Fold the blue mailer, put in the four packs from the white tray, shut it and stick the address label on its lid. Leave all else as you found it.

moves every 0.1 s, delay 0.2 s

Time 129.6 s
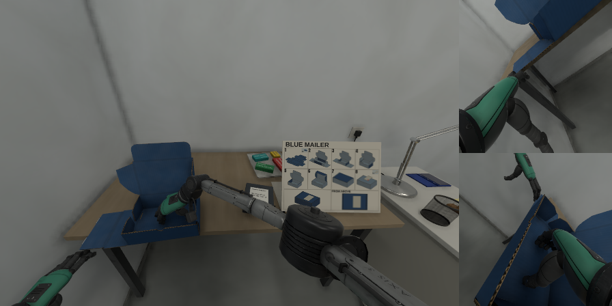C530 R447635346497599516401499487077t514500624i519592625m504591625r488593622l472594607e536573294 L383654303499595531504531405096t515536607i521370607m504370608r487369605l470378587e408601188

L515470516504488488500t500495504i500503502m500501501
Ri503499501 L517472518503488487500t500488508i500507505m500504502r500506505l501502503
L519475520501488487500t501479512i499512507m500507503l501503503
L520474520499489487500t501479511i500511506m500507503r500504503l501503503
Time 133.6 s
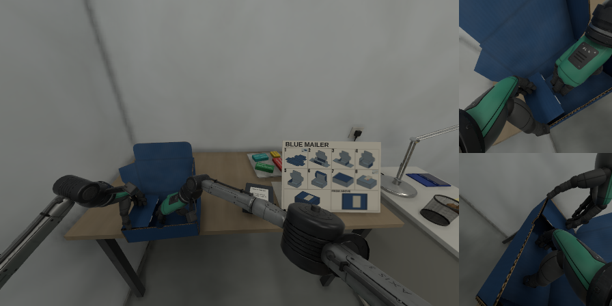C530 R447635346497599516401499487077t513501624i518593625m504591625r488593622l472594607e536573294 L418615341508599493509492401085t515504624i521402626m505406625r487402622l472402606e396593245

L498506512514492504500
L496507508517494504500m500496500
L496507506518494504500t500500501
L497507504519494505500m500501500
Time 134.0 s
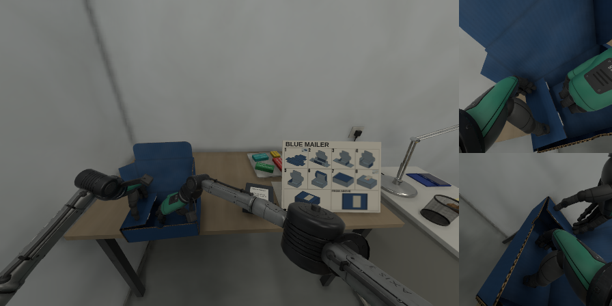C530 R447635346497599516401499487077t513501624i518593625m504591625r488593622l472594607e537573294 L418616347502600506523506403088t515505624i521402626m504401625r487402622l472402606e398596243

L497508502518494506500t500497501m500502500
L497509502517494508500t500494502
L497510503517493509500t500493501
L498511503516493510500
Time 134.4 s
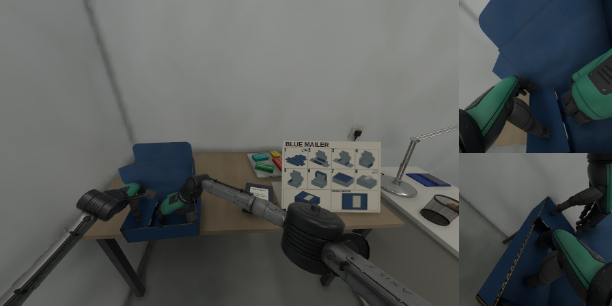C530 R447635346497599516401499487077t513501624i518594625m504591625r488593622l472594607e536573294 L416617348493595529530530409090t516507624i521402626m504402625r487402622l472402606e399601235

L497513502515492511500t499494501
L496513502514492512500t498496500
L496513501513493514500e516511489
L495513501512495515500
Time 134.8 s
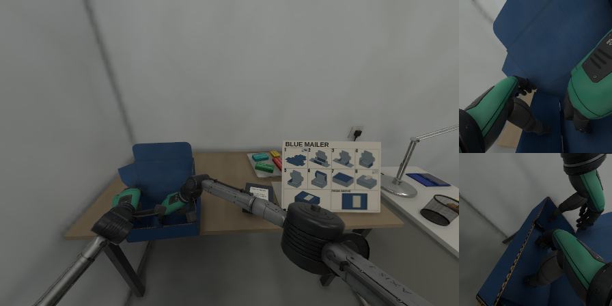C530 R447635346497599516401499487077t513501624i518594625m504591625r488593622l472594607e536573294 L415620349477585546534552421085t517502625i521402626m504402625r487402622l472402606e406606229

L494513500511496516500t497500500
L494511498510500515500t496501500
L492509497508504514500
L485507498503507510500t492501500
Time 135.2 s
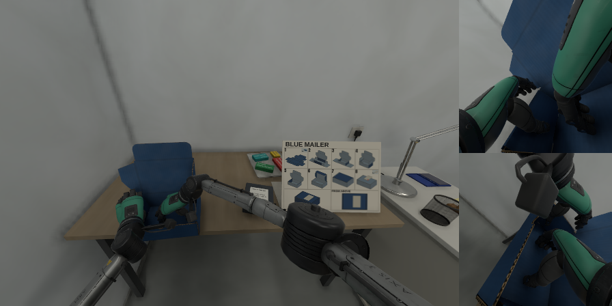C530 R447635346497599516401499487077t513501624i518594625m504591625r488593622l472594607e536573294 L414623348458571557527569433084t520501625i521402626m504402625r487402622l472402606e410609225

L479504501498508506500t488502499
L475500503495507503500t485504499
L475498504494506502500
L477494504494505501500t476503500
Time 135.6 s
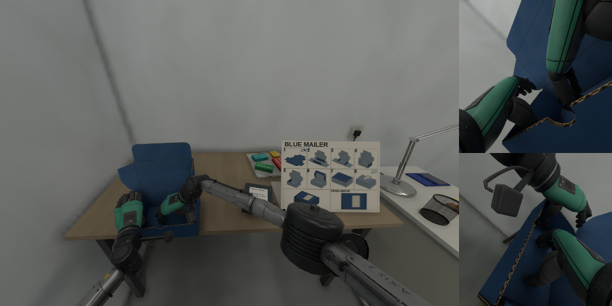C530 R446635346497599516401499487076t512502624i518595625m504591625r488593622l472594607e536573295 L411622347457565563515573434085t532502624i521402626m504402625r487402622l472402606e404606222

L481491504493505501500t473502499
L486492503495504502500t474499499
L489494502497503502500t472494500
L494497502493502500500t470489500
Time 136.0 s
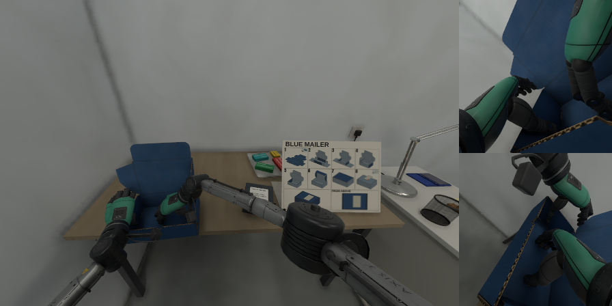C530 R446635346497599516401499487075t511504624i520597625m504591625r488593622l472594607e536572294 L406620348463571559513567427094t530511622i521402626m504402625r487402622l472402606e398601222

L497498503487503497500t468487500
L499499504483504496500t468487499
L499501503483504496500t470488499
L498503502487503497500t470489498
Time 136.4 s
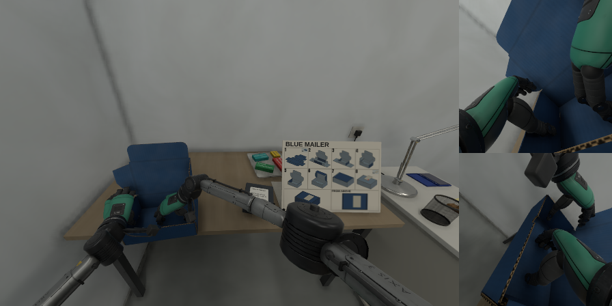C530 R446635345498599516401500486073t511506624i521597624m504591625r488593622l472594607e536572294 L407620348468579552515559421091t524508623i521402626m504402625r487402622l472402606e395598226

L497507502492502499500t472491497
L497511501
L495514501497501502500
L494518502498500502500t477497496
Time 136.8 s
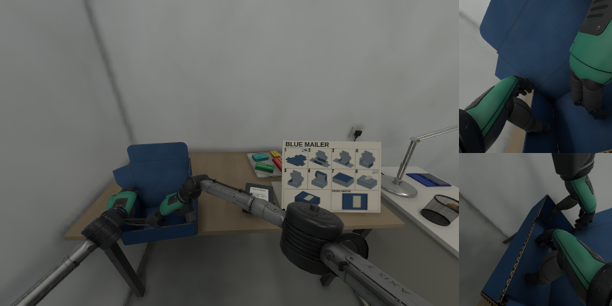C530 R446635346498599516401500486073t511507624i520597624m504591625r488593622l472594607e536572294 L409622348474587541517546413083t515501625i521402626m504402625r487402622l472402606e394597230

L493520502t479499496e501501498
L492520501t480501496m501503501e499500497
L491518502498501502500t482502496m502505501e497498498
L491517502t483504497m503507502e498499499
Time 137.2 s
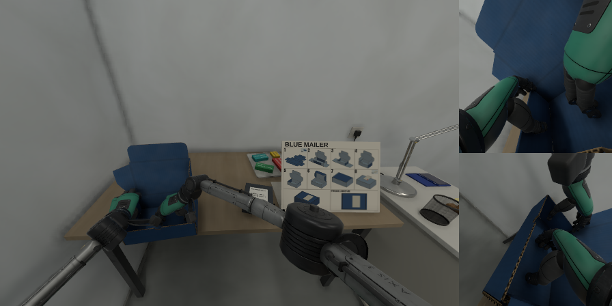C530 R446635346497599517401500486071t510508624i520597624m504591625r488593622l472594607e535573295 L410625349472587541518547414082t511497624i521402626m502398624r487402622l472402606e395598230

Lt483505497m503509503
Lt484506497m503509503
L492511502495499501500t485509496i500498500m503508503r500498500l500498499
L492501500494494500500t486511496
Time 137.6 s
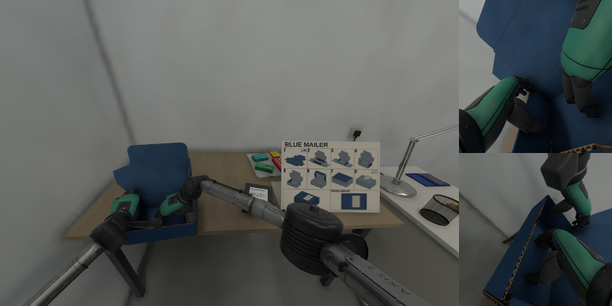C530 R446635346497599517401499486071t510508624i520597625m504591625r488593622l472594607e535573295 L410625349471586542519548415083t512498625i521402626m503398624r487402622l472402606e395599230

L494488499493490499500t486513495i500497500m502507503r500497500l500497499
L496474499494490499500t488512495
L497465500495494499500t500499500i499501500m499499500r501500500l500501500
L493465500494501497500t505488503i499505501m498497499r500501500
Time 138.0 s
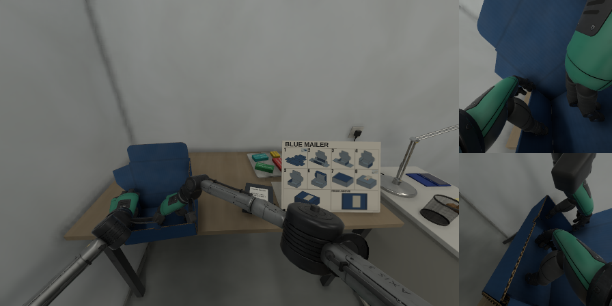C530 R446635345497599516401499486072t511507624i521596625m504591625r488593622l472594607e536573294 L409621347468588535528544415093t509509623i522399626m506404627r487400622l472400605e398600233

L487472500493506493500t507477505i499509502m498499499r500504500l500502501
L481482499491510490500t504466502i500515502m499505499
L479489498490512487500t503471500i500514501m500507499r500505500l499500500
L477491497490513486500t501511498i500493498m500500499r500501500l500501501
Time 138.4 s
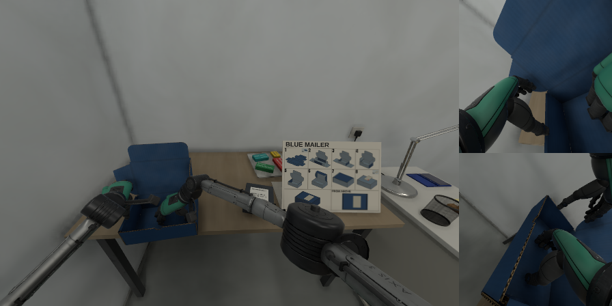C530 R447635346497599516401499486072t511506624i521595625m504591625r488593622l472594607e536573294 L407609346475592529530536412078t514497626i521406627m504403626r488402622l473404607e393595235

L477492497490512486500t500517499i500492498m500503500r500505500l500504502
L477493497490512487500t499517499i500494498r500505500
L477494501490512487500t500501499i500506499m500507500r500507500l500504502
L474494507491512487500
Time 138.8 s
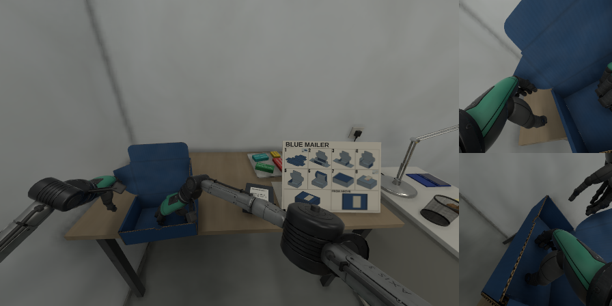C530 R447635346497599516401499486072t511506624i521595625m504591625r488593622l472594607e537573294 L399605344496598518519519404074t515495625i521406626m504407625r488406622l473406608e386587234

L471493516492510487500t500499500i500501500r500504500l500503501
L468494528494509487500t500498500i500503500m500503500r500503500
L472496536496508489500t500493500i500505500r500503500l500503500
L481499538498507491500t500501500i500501500l500501500
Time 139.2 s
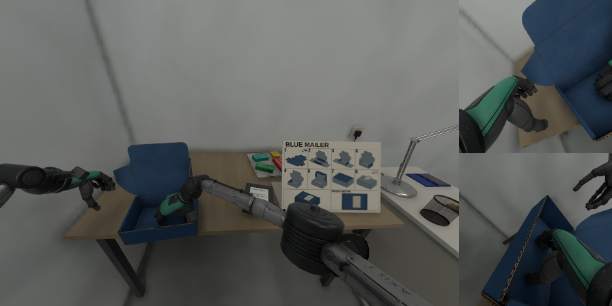C530 R447635346497599516401499486072t511507624i521595625m504591625r488593622l472594607e537573294 L389602346515599506506505400067t515494625i521411626m504413625r488412622l473411609e385581243

L498503530499505494500t500501500i501500500l500501500
L519509516t500488499i500508500m500505500
L529512499t500501499i500501500m500501500
L523509483t500498500i500502500m500501500
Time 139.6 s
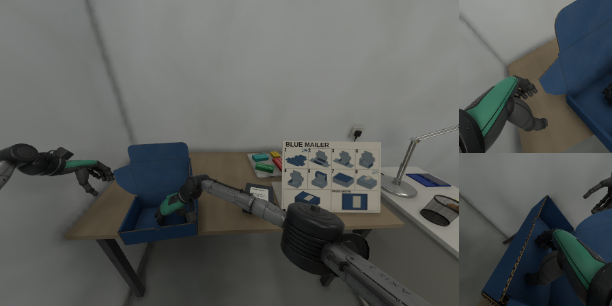C530 R447635346497599516401499486072t511506624i521595625m504591625r488593622l472594607e537573294 L384601358528596501497502400064t515493625i521414626m504415625r488415622l473413609e390577256

L513506472502500499500t500505500i500497500m500498500
L510509466506501498500t500502500
L514512467509501497500
L520513472511502497500
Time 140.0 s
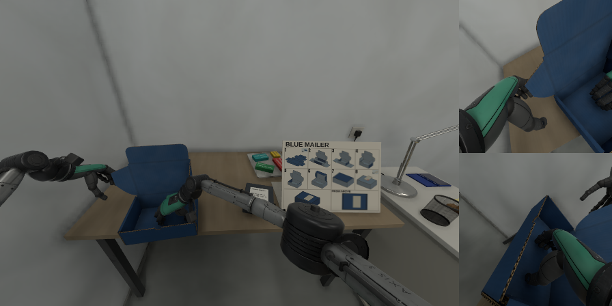C530 R447635346497599516401499486072t511506624i521595625m504591625r488593622l472594607e536573294 L392603350527596504497505400060t515490625i521414625m504416625r488415622l473413610e387584242

L526511484511501498500e501514463
L530505499508498500500i501504500
L532499512504494502500i501505500
L531496523500491506500
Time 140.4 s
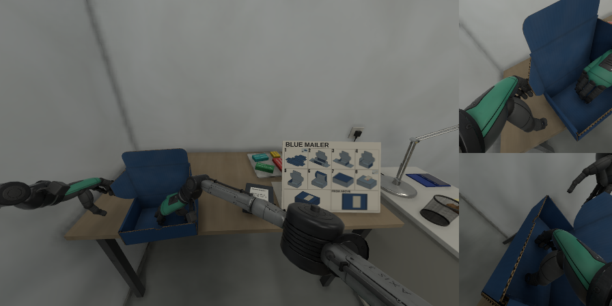C530 R447635346497599516401499486072t510506624i521595625m504591625r488593622l472594607e537573294 L401606340530594519497521402061t515491624i520414625m504416625r488415622l473413610e386589227

L529496528497487509500
L525497531497484510500i501498500
L523500531498483510500
L519503532498483510500i502496500
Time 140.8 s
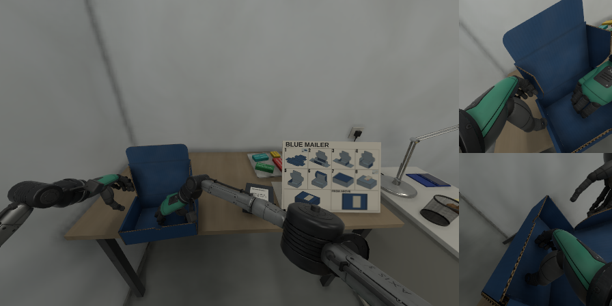C530 R447635346497599516401499486072t510506624i521595625m504591625r488593622l472594607e537573294 L412604347518596523509521403058t515491624i520419625m504416625r488415622l473413610e391591237

L514504528499486509500
L507504518499492505500i501496500
L503503509500497502500i501497500
Li500497500
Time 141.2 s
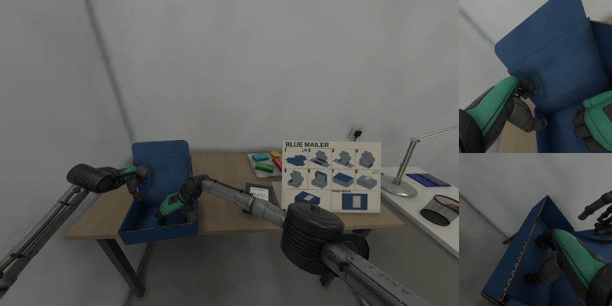C530 R447635346497599516401499486072t510506624i521595625m504591625r488593622l472594607e536573294 L418604357502597523527522406059t515491624i522417625m504417625r488415622l473413610e399593249

Lm500498500
Lm500498500
Li499497500
Lm500497500
L496502497500503498500
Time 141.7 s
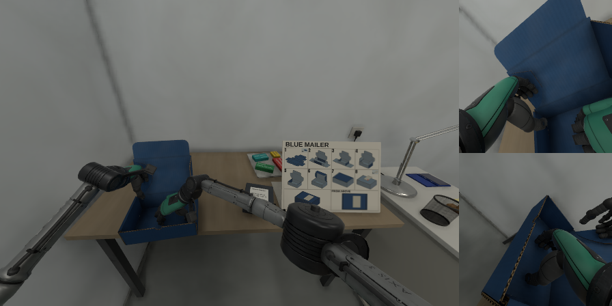C530 R447635346497599516401499486072t510506624i521595625m504591625r488593622l472594607e536573294 L418604357501597523528522407060t515491624i521416625m504417625r488415622l473413610e399593249

L489500483500509495500m501497500
L480497472501513492500
L470493471501513492500m501500500
L466487478501511494500t500498500i500501500m499500500r500501500l500501500
L466480489500509498500t500493500i500504500m499502500
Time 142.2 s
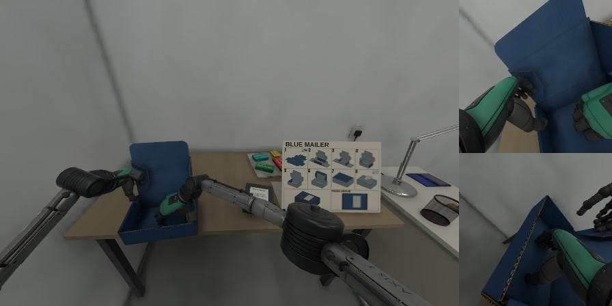C530 R447635346497599516401499486072t511506624i521595625m504591625r488593622l472594607e536573294 L414603349511596524518522404062t515491624i521414625m505414625r488415622l473413610e390591237

L472471502499507502500t501484499i500509500m500504500r500503500l500502500
L483460515497504507500t500499500i500503500m500504500
L493452523496503511500t500494499i500505500m500503500r500504500l500504500
L497449527495502513500t499505500i500501500m500503500r500503500l500502500
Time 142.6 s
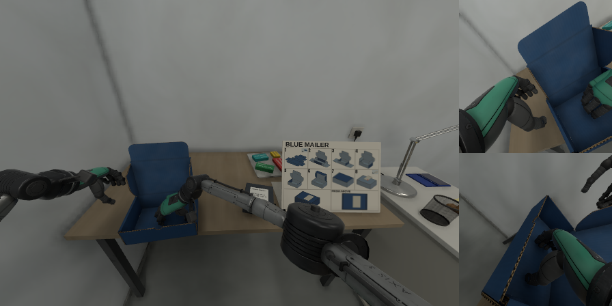C530 R447635346497599516401499486072t510506624i521595625m504591625r488593622l472594607e537573294 L402593345514596523507523403048t515481624i521420625m504417625r488416622l473415610e384583236

L498458523496502510500i500501500l500502500
L499477514498501505500m500502500
hold
L499502503
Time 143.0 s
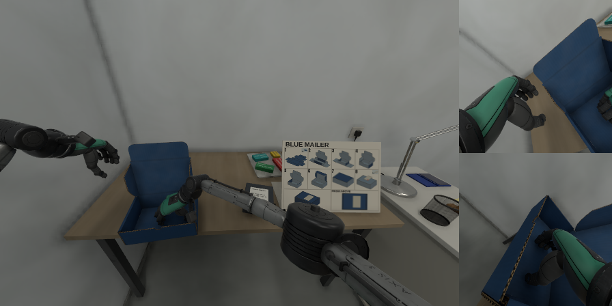C530 R447635346497599516401499486072t511506624i521595625m504591625r488593622l472594607e536573294 L400574352501598517501517402049t515484624i521421625m504420625r488420622l473418610e385575251

hold
hold
hold
L499503504
L499504505
